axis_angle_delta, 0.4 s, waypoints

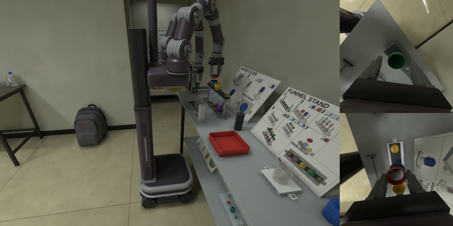R 382 77 230, 0 0 -100, 100 9 0, 52. L 334 323 116, -1 0 -100, 77 64 0, 75. Base. Camera -114 -1056 533, 13 88 -46, 99 -14 0

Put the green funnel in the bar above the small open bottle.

right position: 0.0 0.0 0.0; rotation: -0.53 0.85 -0.02 0.1; gripper: 4.2
left position: 0.2 -0.1 -2.6; rotation: 0.43 -0.90 -0.04 0.2
